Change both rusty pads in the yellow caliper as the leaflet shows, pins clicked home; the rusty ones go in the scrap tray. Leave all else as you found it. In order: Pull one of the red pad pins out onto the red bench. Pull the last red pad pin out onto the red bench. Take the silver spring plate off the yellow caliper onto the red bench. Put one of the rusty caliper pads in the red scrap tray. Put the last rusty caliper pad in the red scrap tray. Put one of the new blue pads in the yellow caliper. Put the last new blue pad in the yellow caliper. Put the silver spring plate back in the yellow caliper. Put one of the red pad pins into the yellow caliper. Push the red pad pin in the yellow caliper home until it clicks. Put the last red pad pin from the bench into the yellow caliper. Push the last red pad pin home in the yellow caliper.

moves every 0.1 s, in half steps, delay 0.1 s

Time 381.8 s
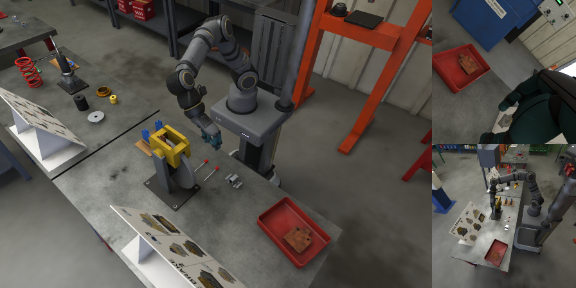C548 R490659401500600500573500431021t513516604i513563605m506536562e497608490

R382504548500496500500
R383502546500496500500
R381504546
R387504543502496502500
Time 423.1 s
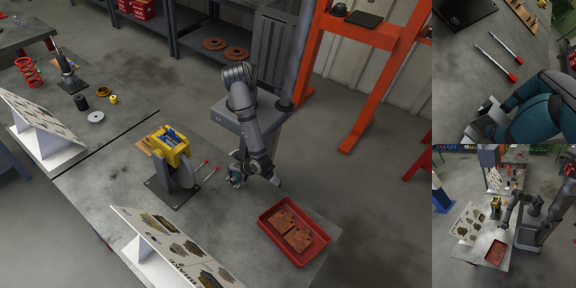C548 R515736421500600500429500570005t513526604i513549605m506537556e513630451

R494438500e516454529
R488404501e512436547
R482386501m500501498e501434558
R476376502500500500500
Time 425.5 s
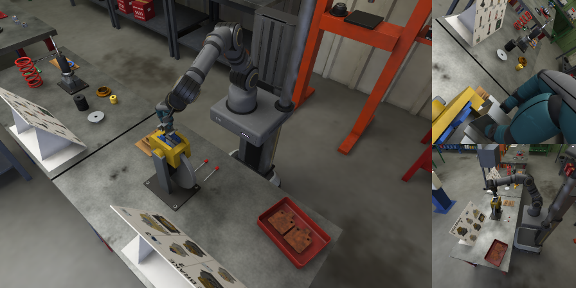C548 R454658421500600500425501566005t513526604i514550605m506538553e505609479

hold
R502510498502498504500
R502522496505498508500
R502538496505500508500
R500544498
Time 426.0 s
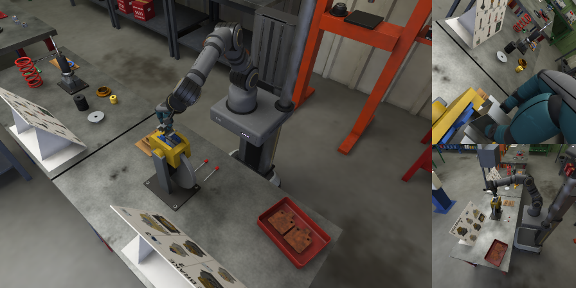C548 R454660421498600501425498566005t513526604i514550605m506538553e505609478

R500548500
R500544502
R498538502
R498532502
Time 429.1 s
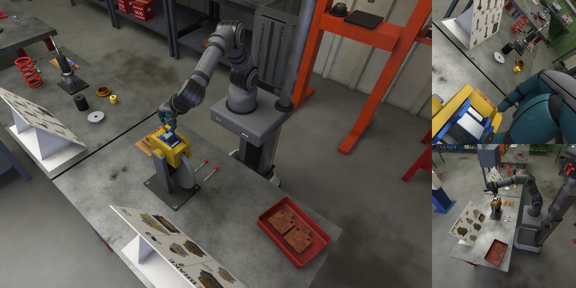C548 R455660422496600501425496566019t513518604i513561605m505537561e507608479

Rm500499501
R502498506
hold
hold
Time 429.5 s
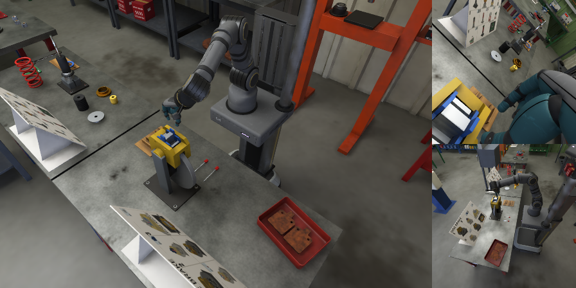C548 R458658426496600502425496566019t513518604i513560605m505536562e510605483

Ri500501500
Rt500496501i500506501m500500505
Rt500487501i500516501m499506522
Rt500478500i503520500m498527538
Rt500477499i505519499m500546536
Rt500484498i505513498m501543519
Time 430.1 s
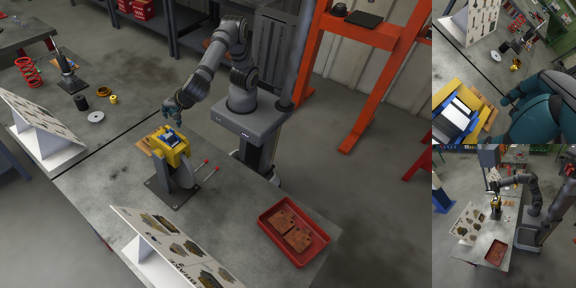C548 R458658426496600502425496566033t513510605i513572606m505538577e510605483

Rt500492498i504508498m502530504
hold
hold
Ri501503499m500502500
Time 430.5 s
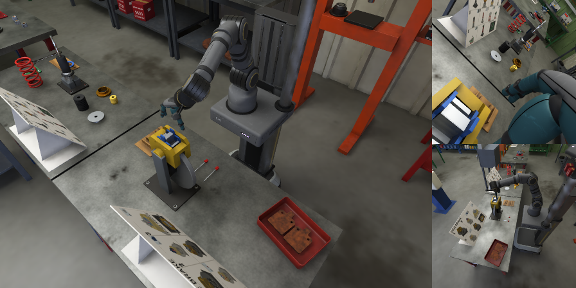C548 R458658426496600502425496566081t513490603i519586605m505586605e510605483

hold
hold
R520500520t500509501i500496500m500495500
R542502541t500514501i500490500m500490500
R565508563t500515501i500489500m500488500
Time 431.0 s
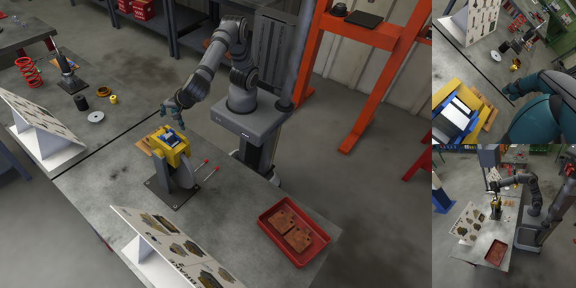C548 R459658427496600502425496566081t513492604i520587605m505589605e511605484

R578522574t500513500i500492499m500488500
R578546574t500513500i500492499m500488500
R572570566500498498500t500513500i500488500m500488500
R554594550t500512500i500488500m500488500
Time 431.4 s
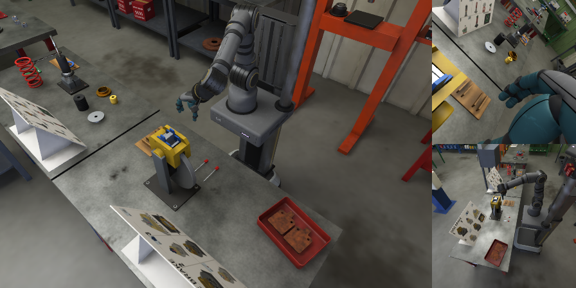C548 R473662439495600501425496566052t513509604i520574605m505573605e521600496

R539608535500500496500t500504500i500488500m500488500
R522620518t500502500i500495500m500495500
R513624507500500496500t500502500i500495500m500496500
R506626501t500506499i500498500m500498499
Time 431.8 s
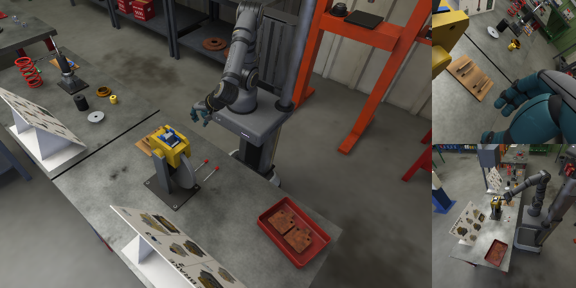C548 R481678447496600501424497565029t513519604i520561605m505560605e524600498

R504626502t500501500m500498500
R502626502498498498500t500504499i500497499m500497499
R504624500498498496500t501512497i499493498m500493498
R506620501t500499500i501500500m500500501e444544424
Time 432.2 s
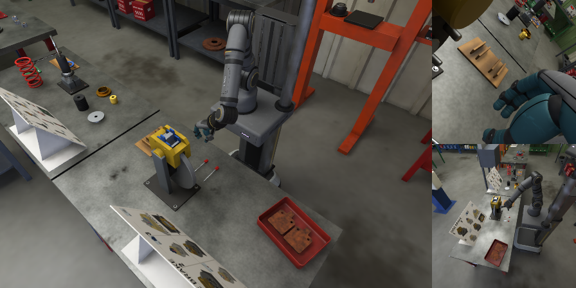C548 R482705447498600501424498565023t513522604i520557605m505557605e515603486

R506610505i501503501
R509592509m500504501
R509572511498498498500t500497501
R507542509
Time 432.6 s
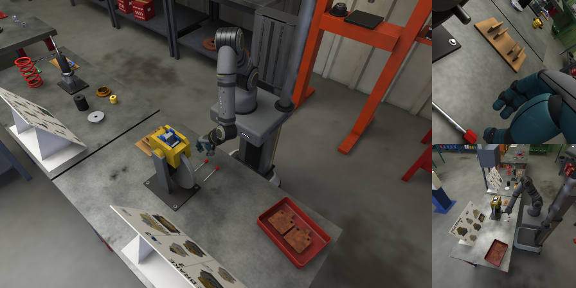C548 R483724448499600501424499565021t513523604i520557605m505557605e506612472

R502518506
hold
hold
hold
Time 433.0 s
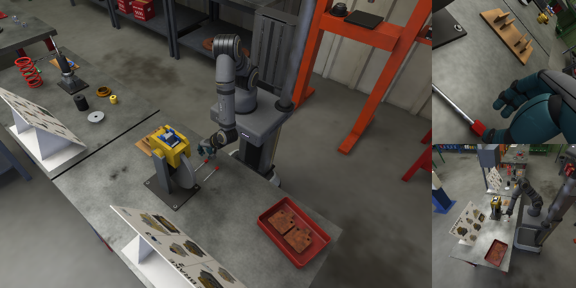C548 R485731449500600500423500564024t513521604i520558605m505558605e505614469

R498518498500502500500
R498538496500504500500
R500548496500504500500
R500542498
R500526500
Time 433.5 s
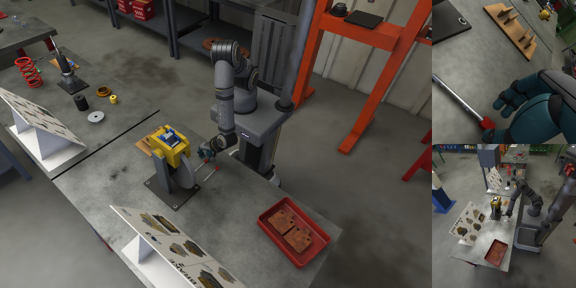C548 R485737448500600500424500565024t513521604i520558605m505558605e503618465

hold
hold
hold
Rt500505500i500495500m500495500
hold
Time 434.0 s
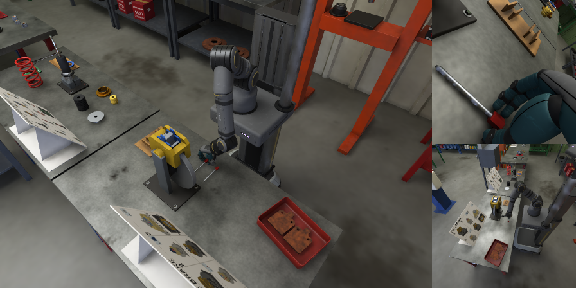C548 R485740448500600500424500566024t513521604i520558605m505558605e503621463

Rt500506500i500495500m500495500
Rt500505500i500495500m500495500
Rt500505500i500495500m500495500
R498502502i499494500m500495500
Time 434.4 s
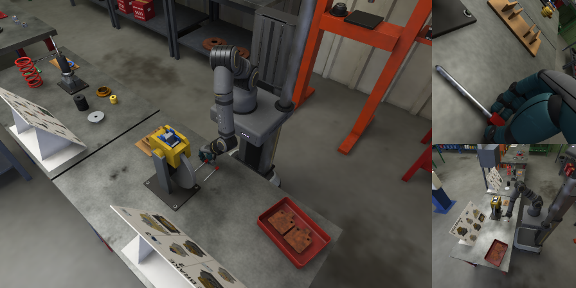C548 R485740448500600500424500566014t513526605i521552606m505552605e503621463

Rt501506498i499498499m500499499
Rt501513495i498495497m500496497
Rt502520492i498492496m499493496
Rt502520493
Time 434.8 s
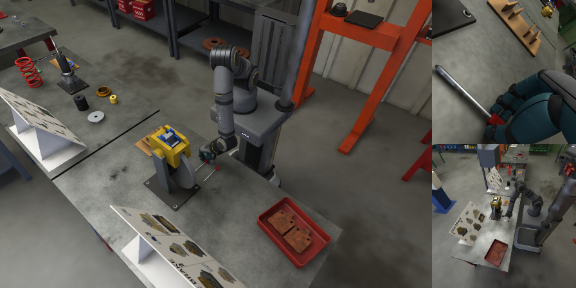C548 R485740448500600500424500566012t513526605i520550606m505550605e503621463

hold
hold
R500476502t502517494
R500450506t502516494
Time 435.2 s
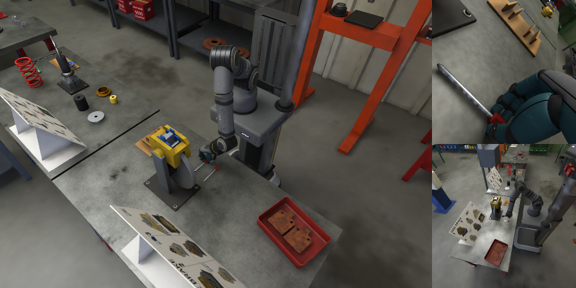C548 R485740448500600500424500566009t513528604i520550605m505550605e503621463

R497420508498500500500i499493498
R493404511t501515495
R487392513498500502500m500494498
R485388515
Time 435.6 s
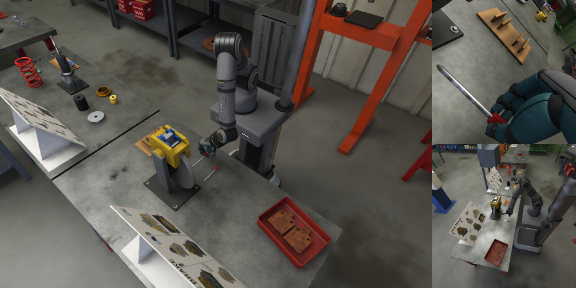C548 R484728450500600499425501566009t513528604i520550605m505550605e506612472

R483386515500500502500t501514495
R483386515
R483386515498500502500
R481386516
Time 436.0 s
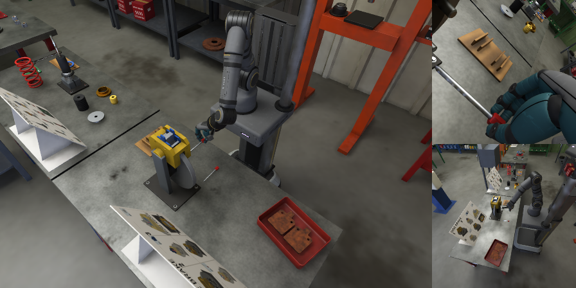C548 R482707452499600498424500565009t512528604i520550605m505550605e517602489

R481386514498498502500
R481388512
R476398504
R469414493
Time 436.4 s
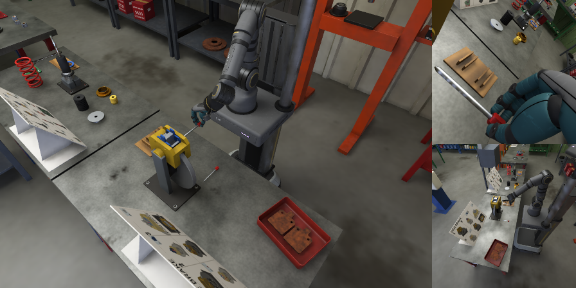C548 R479685455497600496424500565009t512528604i520550605m505550605e528599504

R464446479500500502500
R465474471
R476492478
R487498489500500500500
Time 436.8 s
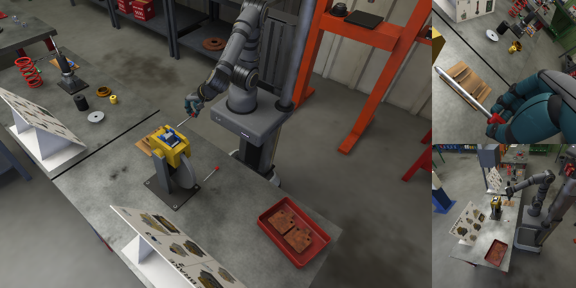C548 R473674452497600496424500565009t512528604i520550605m505550605e528599505

hold
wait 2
R498500498
R496502494
R491502491500502500500
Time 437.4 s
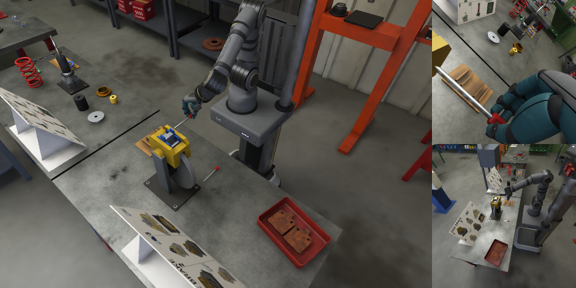C548 R472673451497600496424500565009t512528604i520550605m505550605e527599504

R489502491
R489502491
R491500491
R491500491
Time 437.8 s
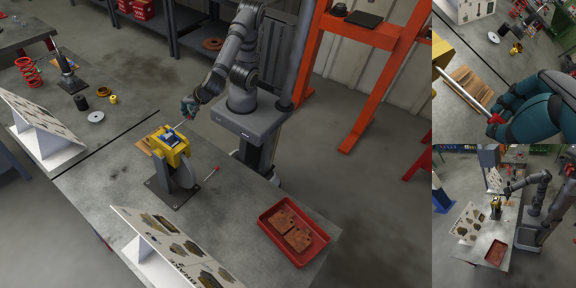C548 R470674449497600496424500565009t512528604i520550605m505550605e525600502

R491500491
R489500491
R489498491
R489500491
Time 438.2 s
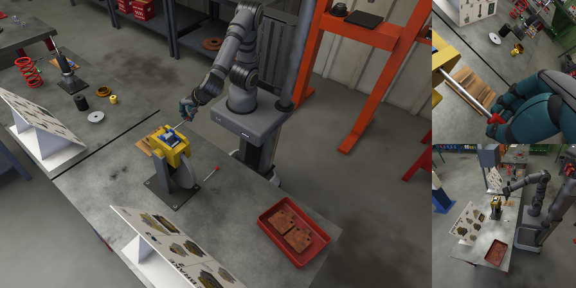C548 R469674447497600496424500565009t512528604i520550605m505550605e524600500

R491500491
R491500491
R491498491
R489500491
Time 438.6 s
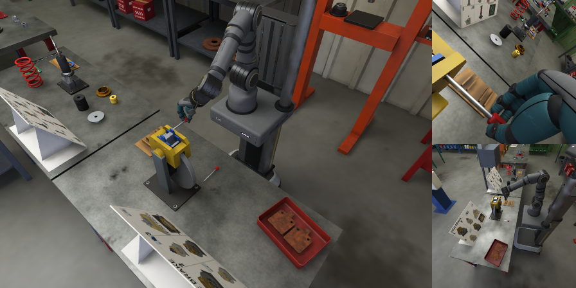C548 R467674446497600496424500565009t512528604i520550605m505550605e522600498

R489500491
R489500491
R491500491
R491500491
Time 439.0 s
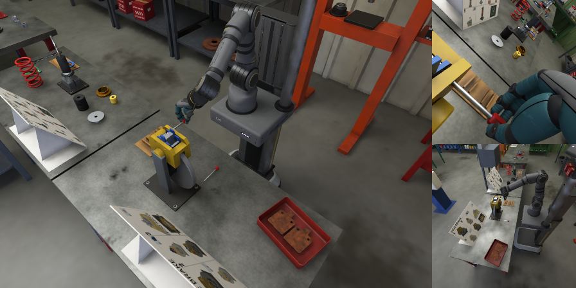C548 R466674444497600496424500565009t512528604i520550605m505550605e521600497

R491500491
R489498491
R489500491
R489500489
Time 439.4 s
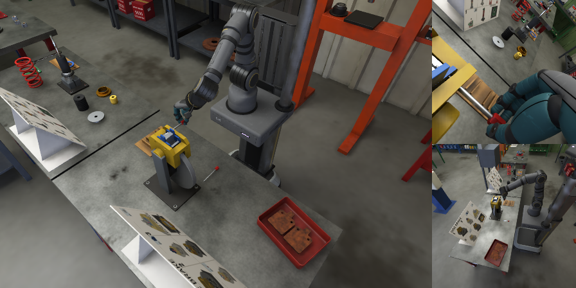C548 R464674442497600496424500565009t512528604i520550605m505550605e519600495

R489500487
R500500502
hold
hold
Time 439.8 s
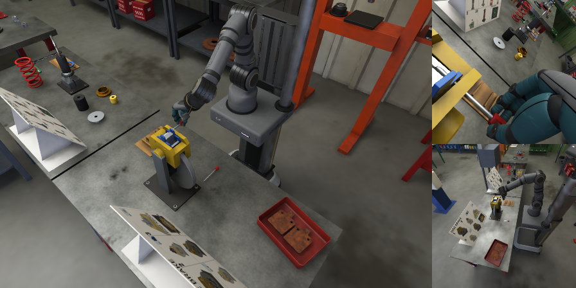C548 R463674441497600497424500565009t511528604i520550605m505550605e518601494

hold
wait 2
R502498502t500508498i500497499m500496498
R502498504t500501500i500499500m500499500
Rt500499500i500501500m500501500
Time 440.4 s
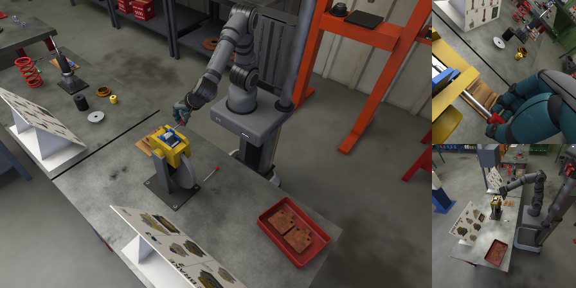C548 R464674442497600496424500565010t512528605i520550605m505550605e519601495

Rt500499500i500502500m500502500
Rt499499500i500502500m500503500
Rt499498500i500503500m500503500
Rt500495500i500505500m500505500
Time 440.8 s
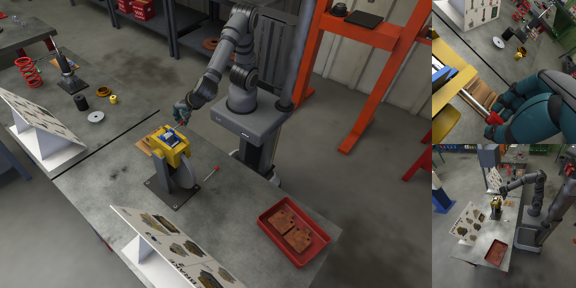C548 R464674442497600496424500565014t512526605i520552605m505553605e519600495

hold
Ri500503500m500503500
R502500506
R509502513502500498500
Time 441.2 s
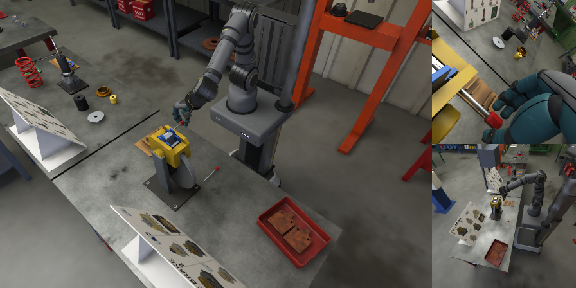C548 R464674442497600496424500565023t512521605i520557605m505557605e519600495

R520502522506500496500
R528500526507500493500
R533498511505500494500
R529498492
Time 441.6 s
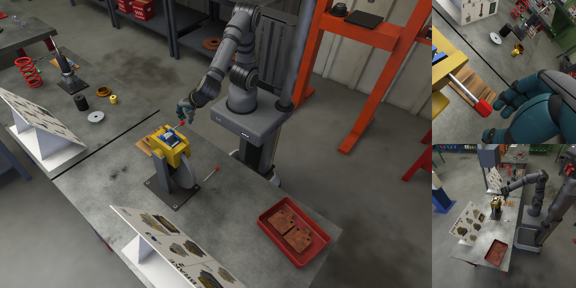C548 R468674445499600499424500565024t513521605i520557605m505557605e521600497

R514500477
R494500472
R480500472
R476500472
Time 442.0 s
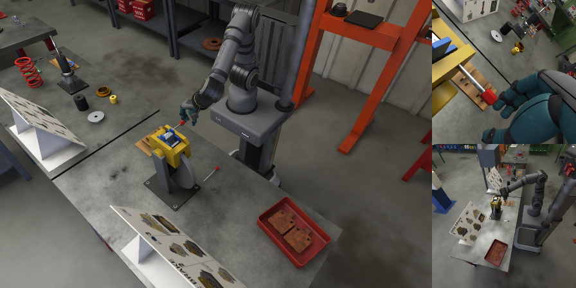C548 R471674442500600500424500565024t513521605i520557605m505557605e521600496

R473500470
R469500466i501501500
R469500466i502501500
R471500468i503501500
